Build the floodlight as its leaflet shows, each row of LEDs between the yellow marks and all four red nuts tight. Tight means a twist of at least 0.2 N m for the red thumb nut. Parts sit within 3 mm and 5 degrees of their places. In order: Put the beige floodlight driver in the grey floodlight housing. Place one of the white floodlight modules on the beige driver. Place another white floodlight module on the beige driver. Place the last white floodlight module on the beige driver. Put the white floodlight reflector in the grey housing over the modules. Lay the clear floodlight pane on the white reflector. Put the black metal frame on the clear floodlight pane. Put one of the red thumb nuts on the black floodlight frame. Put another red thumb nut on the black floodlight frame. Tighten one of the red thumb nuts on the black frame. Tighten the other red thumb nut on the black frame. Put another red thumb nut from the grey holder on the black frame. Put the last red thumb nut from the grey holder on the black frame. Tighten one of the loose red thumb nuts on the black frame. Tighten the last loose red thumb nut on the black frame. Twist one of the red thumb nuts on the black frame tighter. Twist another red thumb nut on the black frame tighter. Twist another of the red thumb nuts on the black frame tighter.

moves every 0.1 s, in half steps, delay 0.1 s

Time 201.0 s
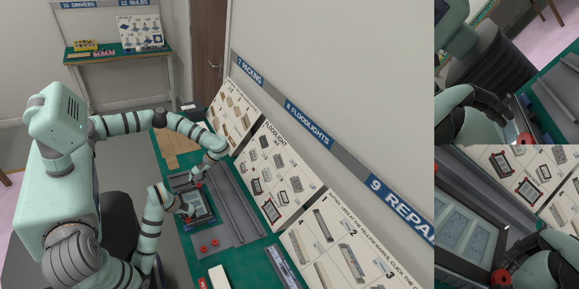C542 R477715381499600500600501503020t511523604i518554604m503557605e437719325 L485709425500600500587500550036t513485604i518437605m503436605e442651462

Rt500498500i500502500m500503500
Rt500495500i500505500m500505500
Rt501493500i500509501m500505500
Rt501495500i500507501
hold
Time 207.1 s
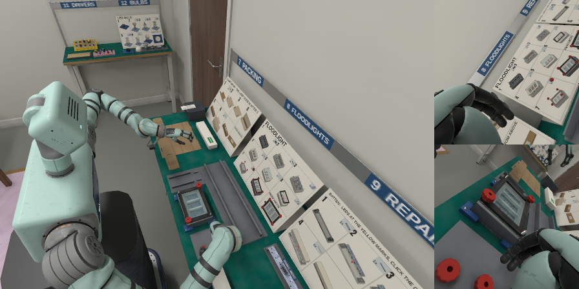C542 R504718362500600500479500598039t512514604i517565605m503565605e465703292 L470690471564574520423564507036t512485604i518437605m503436605e359655496

L499490523495476476500e494554489
L499490517497480481500e494550489
L499494508498488490500
L497498501
hold
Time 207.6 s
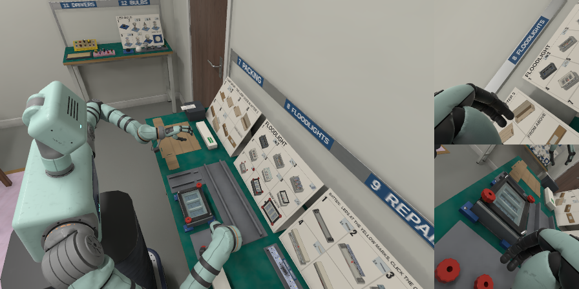C542 R504718362501600500479500598039t512514604i517565605m503565605e465703292 L470688476571565528435575492036t512485604i518437605m503436605e358664494

hold
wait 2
L499496497
L502496496
hold
hold
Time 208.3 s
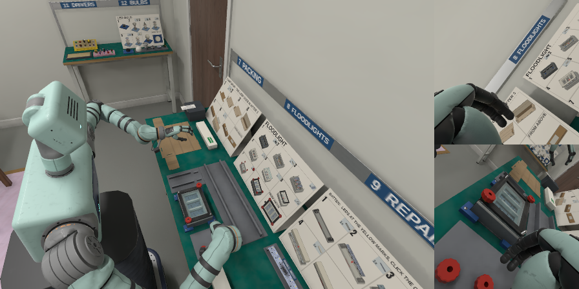C542 R504718362500600500479500598039t512514604i517565605m503565605e465703292 L471688476571565528435575492036t512485604i518437605m503436605e358665494

hold
R499516497499502502500
R497534497t500502500i500498500m501497500
R497532497i500499500m501499500
R499522497t501507500i500496500m500498500 L498496499
Rt500503500m500498500
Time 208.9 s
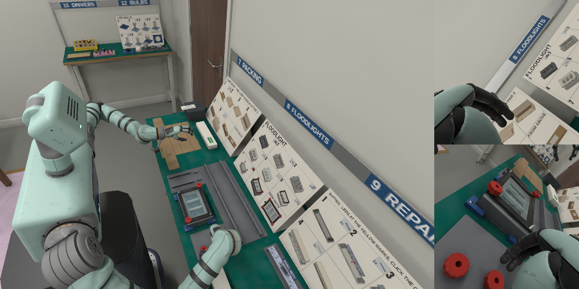C542 R504725362499600500480500598037t512515604i517564605m504564605e462706293 L470688476571565528435575492036t512485604i518437605m503436605e358665494

R498500499t500504500
Rt500500501m500498500
Rt500505500i500494500m500493500
Rt500504500i500491500m500495500
Rt500505500i500496500m500495500
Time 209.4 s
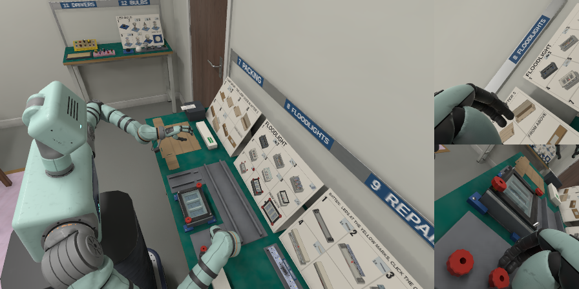C542 R504726362500600500480500598024t513521604i517557605m504558605e462706293 L470688476571565528435575492036t512485604i518437605m503436605e358664494

Rt500504500i500496500m500495500
Rt500501500i500499500m500499500
Rt500505498i500496499m500499499
Rt501509497i500494498m500499498
Rm500498499
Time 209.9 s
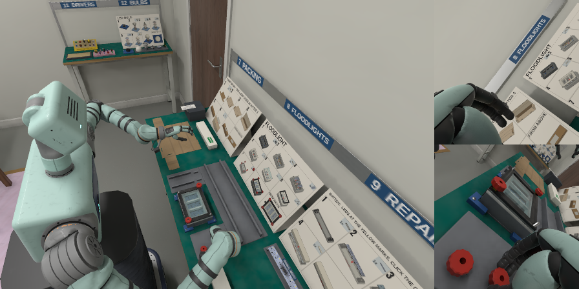C542 R504726362500600500480500598020t513523604i517555605m503556605e462706293 L470688476571565528435575492036t512485604i518437605m503436605e358665494

Rt501509498m500497499
Ri500494499
hold
hold
hold
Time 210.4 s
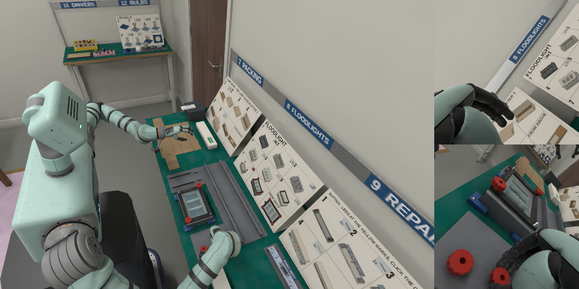C542 R504726362500600500480500598019t513524604i518554605m503556605e462706293 L470688476571565528435575492036t512485604i518437605m503436605e358664494

R499464497
R498432499e534474492
R489424511e538472498
R478430526t501510498i499493498m500496500e536472507
R461454547t501511497i499492497m500496499e523486523
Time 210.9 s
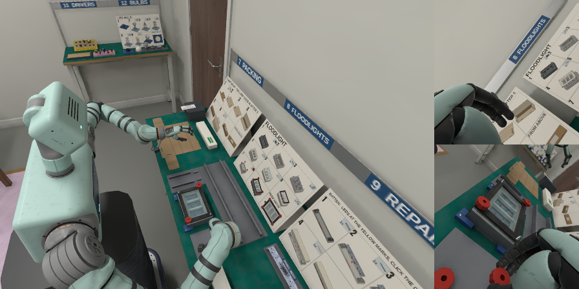C542 R502711365500600499480501598019t513524604i518554605m503556605e469700292 L470688476571565528435575492036t512485604i518437605m503436605e358665495

R444482566t501512497i499491497e507506540
R437494573t501513496i500490497m501495498e501514550
R436494575e498512556
R436494575e497510559
R437494573e496510561
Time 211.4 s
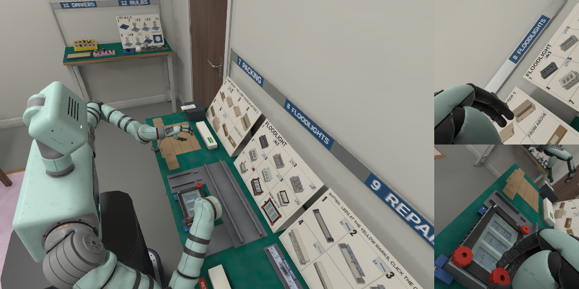C542 R486708385500600499480501598018t513524604i518553605m504555605e470702306 L470688476571565528435575492036t512485604i518437605m503436605e358664494

R437494573e493510564
R437494573e490506565
R438494571e487504568
R438494570
R447496558e496494550
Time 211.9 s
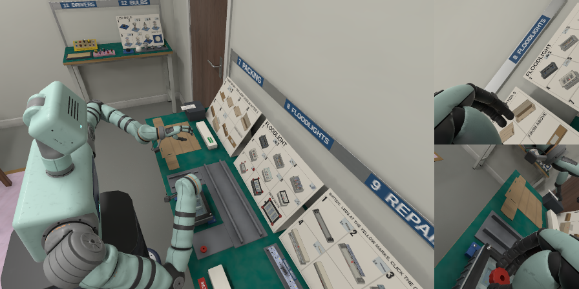C542 R469708407500600499480501598018t513524604i518553605m504555605e468703324 L470688476571565528435575492036t512485604i518437605m503436605e358665495

R463500543e505488530
R481500520e505492513
R494498504
hold
hold
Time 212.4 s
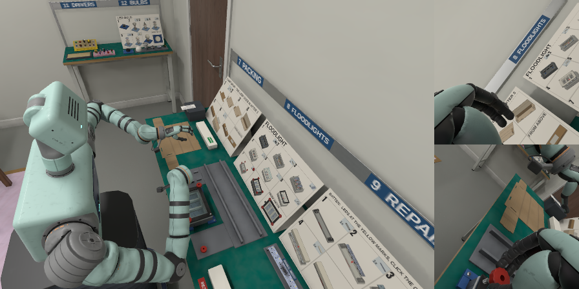C542 R464708413500600499480500598018t513524604i518553605m504555605e469701328 L470688476571565528435575492036t512485604i518437605m503436605e358665495

hold
hold
R500498496
hold
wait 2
R498510506e505496498
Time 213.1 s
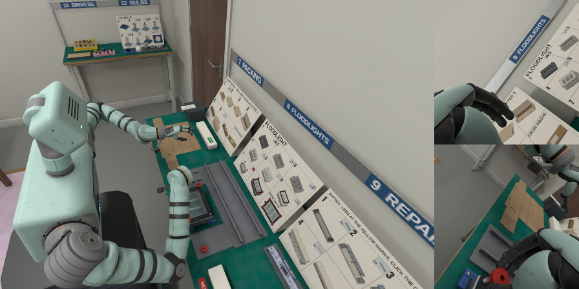C542 R464708413500600500480500598018t513524604i518553605m504555605e469701328 L470688476571565528435575492036t512485604i518437605m503436605e358665495

R495522511501500498500e508494497
R497520507e503498497
R497512501
R499508497
R499508497
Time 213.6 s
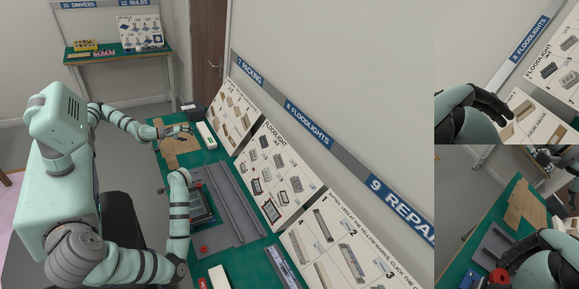C542 R463713415500600500480500598018t513524604i518553605m504555605e469701327 L470688476571565528435575492036t512485604i518437605m503436605e358665495

hold
hold
Rt502513497
hold
hold
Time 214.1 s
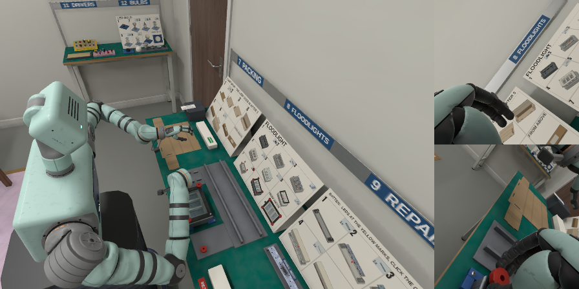C542 R463714415500600500480500598018t513523604i518553605m504555605e469702327 L470688476571565528435575492036t512485604i518437605m503436605e358665495

R499498497
R499500497
R501500498500510500500
R501498498500528500500
R501498498500558500500e489508500
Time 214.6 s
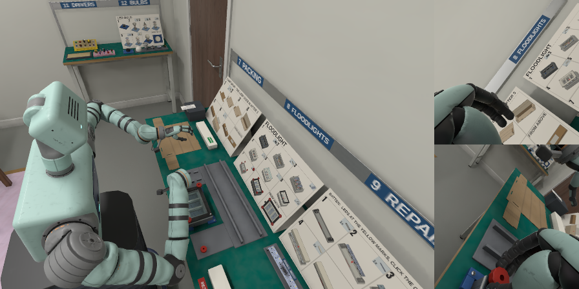C542 R463714415500600500490500600018t514524604i519554605m504555605e468703327 L470688476571565528435575492036t512485604i518437605m503436605e358665495

R500498500500586500500e491506507
R500498500500596500500t501512496i498492497m500496499e508488518
R500498500500590500500t501510497i499493498m500497499e523472529
R501498498503554499500t500503500i500498500m500499500e519476521
R499498497501514498500t500499500i501500500m500501500
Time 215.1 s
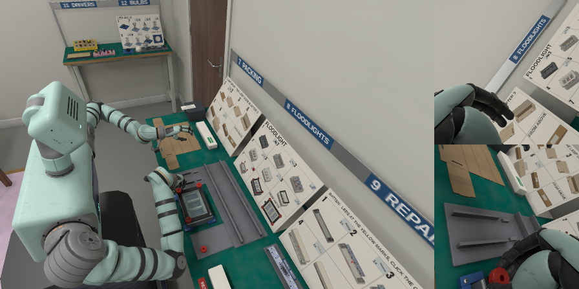C542 R463715415500600500560500580019t514523604i518554605m504555605e470700331 L470688476571565528435575492036t512485604i518437605m503436605e358665495

R499498497500496500500i501502500m500502500
R499496497499494502500t500499500i500502500m500503500
R499482497500496500500t500498500i500503500m500503500
R499468497t500495500i500507500m500506500
R499464497t499493500i499508500m500506500
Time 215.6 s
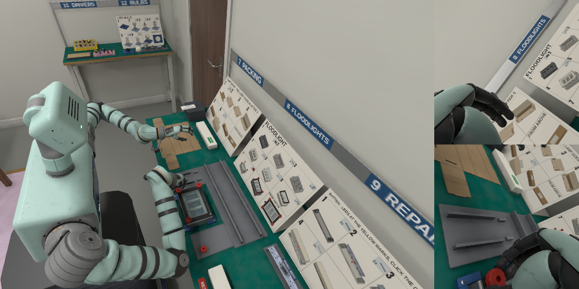C542 R464711415501600500558500581026t514520605i519558605m504559605e471698332 L470688476571565528435575492036t512485604i518437605m503436605e358665495

R498466499t499495500i499506500
R498478499
R499492497
hold
hold
R515496465500488500500
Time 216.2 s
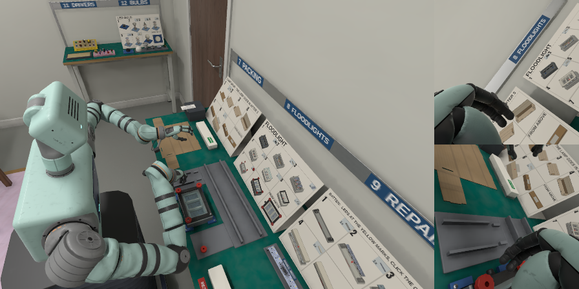C542 R464707415500600500558500581036t513515605i518563605m504563605e472697334 L470688476571565528435575492036t512485604i518437605m503436605e358665495

R532498433500474500500t500499500i500501500m500501500
R542498416500468500500
R546498406499464502500
R546498405499464502500
R546498405500464500500t500499500i500501500m500501500
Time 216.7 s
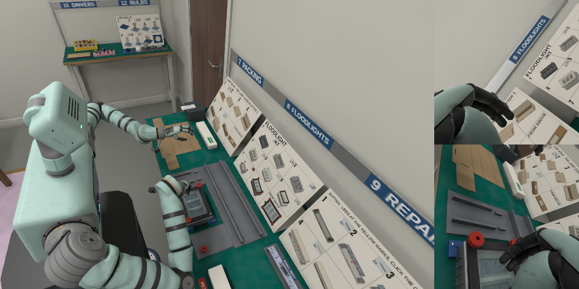C542 R473707396500600500534500594038t513514605i518564605m504564605e478694305 L471688476571565528435575492036t512485604i518437605m503436605e358664495

R546500405500462500500e490478390
R548498405500462500500e482476399
R549498403500464500500e480472407
R547500403499464502500t500499500i500501500m500501500e479470420
R545506408499464502500e479474435
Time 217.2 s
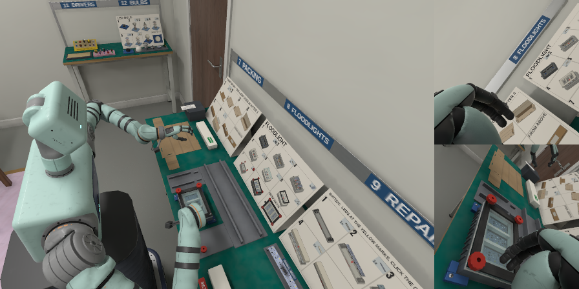C542 R486707369501600500500500600039t513513605i518565605m504565605e472688277 L470688476571565528435575492036t512485604i518437605m503436605e358665495

R541516417500468500500e479480452
R526538448498480499500e478506476
R508554480498492499500
R500538494
hold
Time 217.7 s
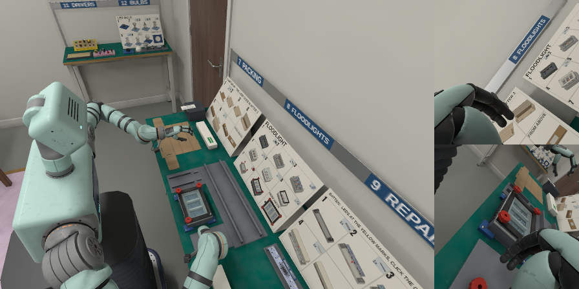C542 R493717355500600500480500598041t513513605i518566605m504566605e466689271 L470688476571565528435575492036t512485604i518437605m503436605e358665495

hold
hold
R498518499
R498536499t500504500i500497500m500497500
R498534499t500503500i500498500m500499500
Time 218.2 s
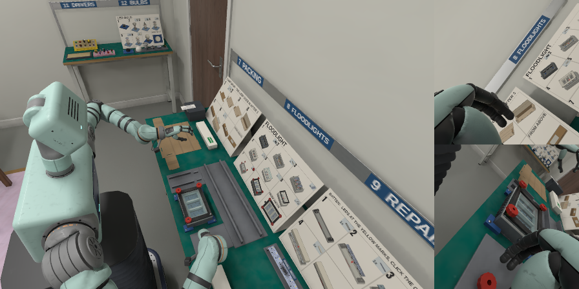C542 R493722355500600500480500598040t513513605i518565605m504566605e465691271 L470688476571565528435575492036t512485604i518437605m503436605e358665495

R498524499t500508499i500496500m500498500
R498510499t500501500i500499500
R498500499t500505499i500496500m500498500
Rt500499500i500499500
Rt500504500i500494500m500493500
Rm500489500
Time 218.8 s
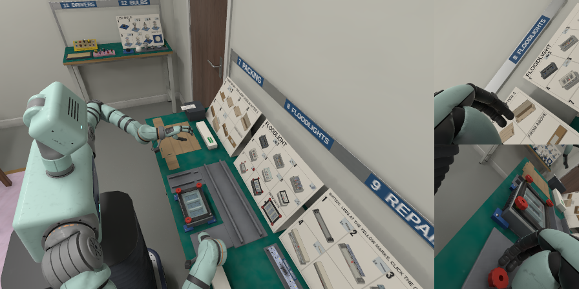C542 R493725355500600500480500598030t513519604i518560605m504562605e463693272 L470688476571565528435575492036t512485604i518437605m503436605e358665495

Ri500495500m500493500
Rt500504500i500495500m500495500
Rt500501500i500499500m499500500
Rt500505499i500498499m500498499
Rt500509498i500496499m500497499
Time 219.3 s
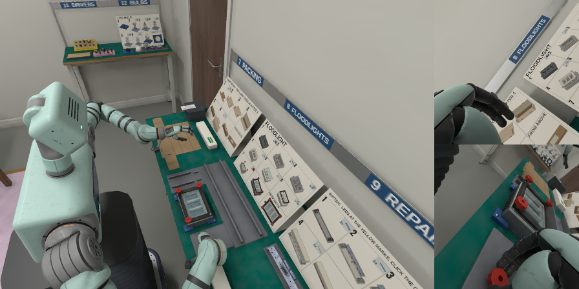C542 R493725355500600500480500598021t513521605i518555605m503555605e463693272 L470688476571565528435575492036t512485604i518437605m503436605e358665495

hold
R498498499t500509498i499494499m500495499
hold
hold
hold
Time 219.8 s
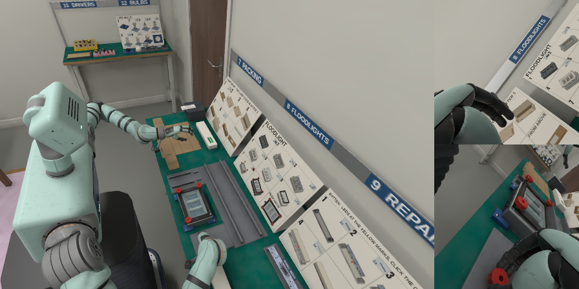C542 R493725355500600500480500598019t513523604i517554605m503554606e463693272 L470688476571565528435575492036t512485604i518437605m503436605e358665495

hold
hold
R499466497 L498504484498500510500
R500434500e527468498 L498512469493500521500
R503424514t500510497i500494498e537466509 L497516460489502526500
R504428532t501511497i500493498m500495498e548468526 L497520455488502530500
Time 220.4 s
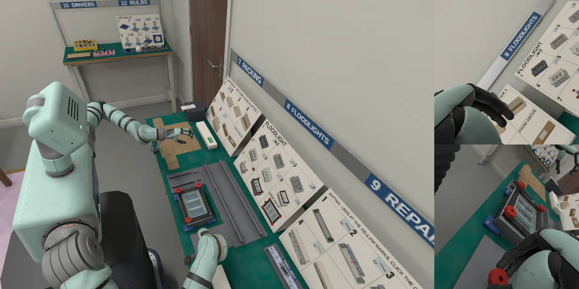C542 R494714356501600500480500598019t513523604i517554605m503554606e468688272 L470691470562574524425566489036t512485604i518437605m503436605e362663496

R510452558t500509497i500495498e549484553 L497520455489502532500
R515480582t500509498e547500578 L497520455489502532500
R517490594m501495498e541506589 L497520455486502533500
R516492591t501511497i500494498e534506590 L496520453486502533500
R513496577t501513497i500493499 L495518444489504532500
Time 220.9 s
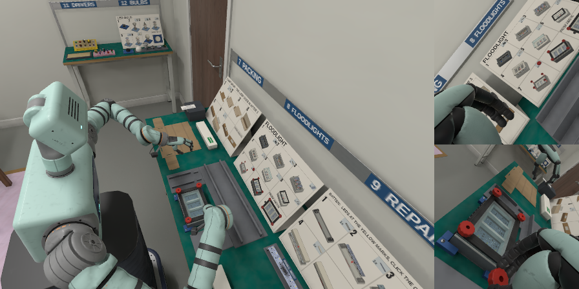C542 R498708378500600499480501598019t513522604i518554605m503554605e481686292 L469699457536592514409538484036t512485604i518437605m503436605e375665496

R508500558t501514496i500493498m500494498 L494516432489504532500
R503500529 L493508419488500528500
L491502407491500522500
Rt501511497i499494498m501495498 L490498400492500518500
Rt500509498i499496499 L490498400492500518500e600524457
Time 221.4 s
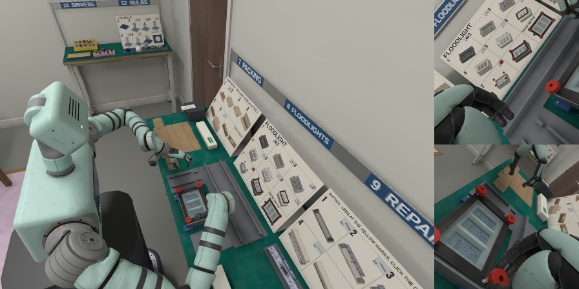C542 R500708386500600500480500598018t513523604i518553605m503554605e483686299 L466702434513599505402514483036t512485604i518437605m503436605e397674490

L491500403492500518500
L492504410495500517500
L492520440497500512500
L495536472498502506500
R497496501 L495526491
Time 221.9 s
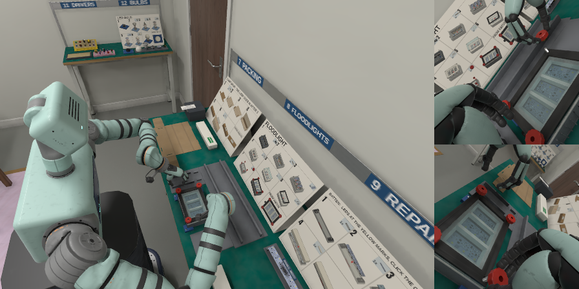C542 R500708386500600500480500598019t513523604i518554605m504554605e483686299 L464707415500600501401500483036t512485604i518437605m503436605e414680479

L496506498497500501500
hold
hold
hold
hold
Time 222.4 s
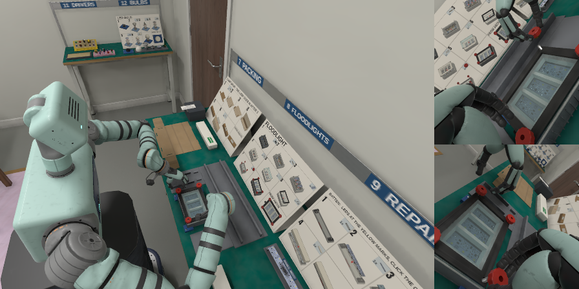C542 R500708386500600500480500598019t513522604i518554605m504554605e483686299 L463708414500600500401500483036t512485604i518437605m503436605e414681479

L497498501
L497498503
hold
hold
hold
R496510509
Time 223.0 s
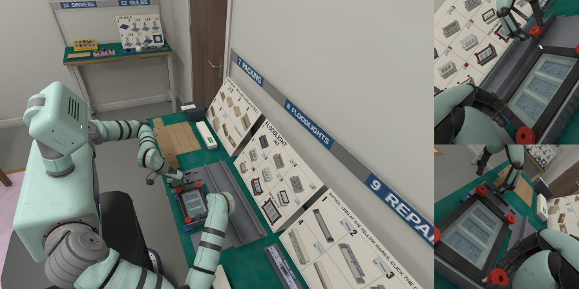C542 R500708386500600500480500598019t513522604i518554605m504554605e483686299 L463709415500600500401500483036t512485604i518437605m503436605e413681479

R493520517499500502500
R495518511
R496512505
R498510499
R499508497
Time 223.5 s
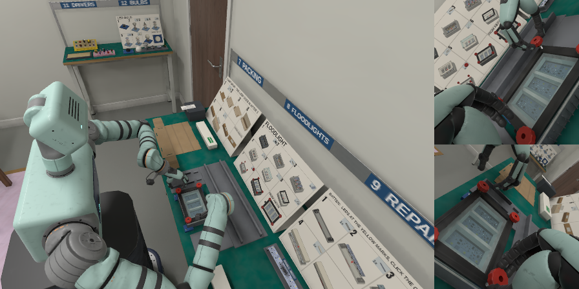C542 R499713389499600499480500598019t513522604i518554605m504554605e481689301 L463709415500600500401500483036t512485604i518437605m503436605e413681479

hold
hold
hold
R498498499 L499508497m500501500
R498500499 L501520498501500498500i500499500m501500500
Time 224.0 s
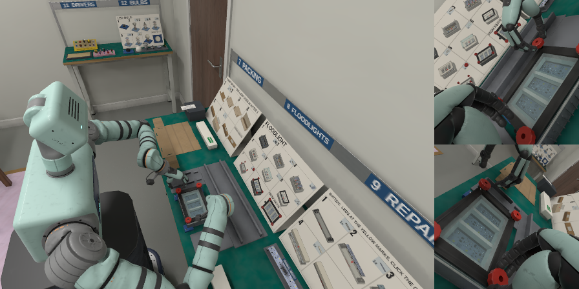C542 R499714388499600500480500598019t513522604i518554605m504554605e481689301 L463709415500600500401500483036t512485604i518437605m503436605e413681479

L501526498t501496500i500502500m500501500
L499524497t500499500i500501500m500501500
L499512497t500497500i500502500
Lt500501500i500500501
hold
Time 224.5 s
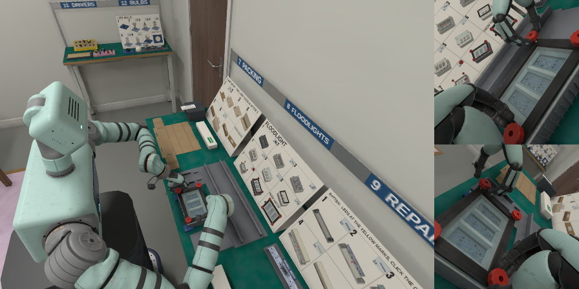C542 R499714388499600500480500598019t513522604i518554605m504554605e481689301 L464715415500600500401500483034t513483604i518438606m503437605e411684478

Rt501511497m500495498
Lt500499500i500503499m500502500
R498500499500502500500t501510498 L498498499500502500500t500496500i500507499m500505500
R498500499500506500500 L498498499500506500500
R496500498500506500500 L498496499500506500500i500504500m500505500
R498500499501506498500 L498496499500506500500t500497500i500503500m500505500
R498500499500508500500t502512497i500495499 L498496499500508500500
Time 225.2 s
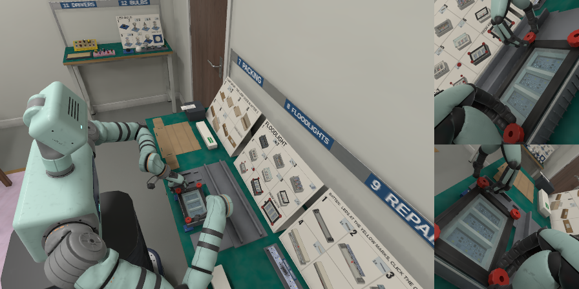C542 R499714389500600500484500599019t512522604i518554605m503554605e481690301 L464715415500600500401500488023t513480604i518444605m503443605e410684479

R498500499500514500500 L498498499500514500500t500497500
R498500499500550500500e484518491 L496498500500546500500t500497500i500499500m501500500
R498500499498588499500t501511497 L496498500500582500500t500498500i500501500m500501500
R497500501498606499500e476530505 L496498500500598500500t500495499i499504499m500503499
R497500501500610500500 L496496500498602499500t500491498i499507498m500505498
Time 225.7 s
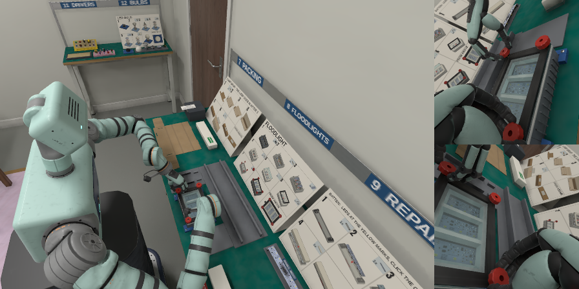C542 R499714389499600499541501591018t512523604i518554605m503554605e477694300 L463715415500600501409499541021t513477604i518445605m503444606e404675487

R498500499501608498500t502509498i499496499 L497496501498600499500t500492498
R500500500501608498500e464546576 L497496501498600499500t500492498i500508498m500506498e517466507
R499500502501610498500 L499496502497600501500
R497498501499602497500t501507498m500496499 L499496502499600502500
R497498501499560497500t500503500i500499500m500499500 L500496500499600502500
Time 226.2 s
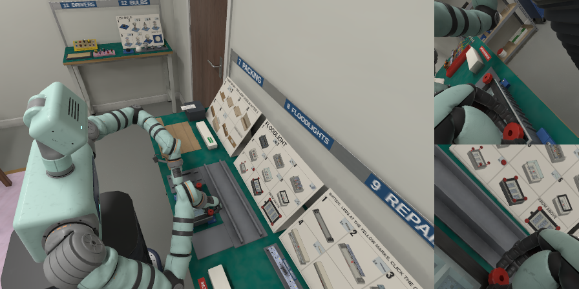C542 R500714389499600501599501513019t513523604i518554605m503554605e464707322 L463715415501600501482500598018t514476604i518446605m503445605e409666488

R496500500499510497500t500499500i500501500m500501500 L500496500499602502500
R496500498498454499500i500502500m500501500 L500496500500602500500
R497500497500412500500t501498500i500502500m500502500 L500496500500602500500
R497498497500396500500t500497500i500503500m500502500 L501496498502602501500
R497496497499390502500t500495500i500505500m500505500 L501496498502594501500t499494499i500505499m501503499
